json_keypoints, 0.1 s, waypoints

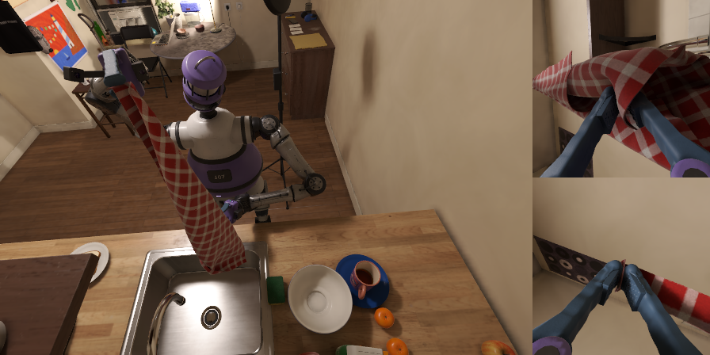R 554 11 813, 89 36 28, 26 10 -96, 1. L 498 37 254, 72 -39 57, 54 -21 -82, 2. Camera 925 241 1004, -63 -1 -78, 6 100 -6
{"right": {"points": [446.9, -32.2, 779.5, 551.1, 10.1, 822.9, 556.5, 12.3, 802.5]}, "left": {"points": [411.8, 84.0, 185.1, 503.8, 34.5, 245.2, 492.2, 39.1, 262.8]}}

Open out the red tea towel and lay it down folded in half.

{"right": {"points": [447.1, -32.2, 779.2, 551.5, 10.2, 821.9, 556.5, 12.3, 802.6]}, "left": {"points": [368.2, 55.9, 233.0, 447.7, -26.1, 271.2, 438.3, -24.6, 288.8]}}
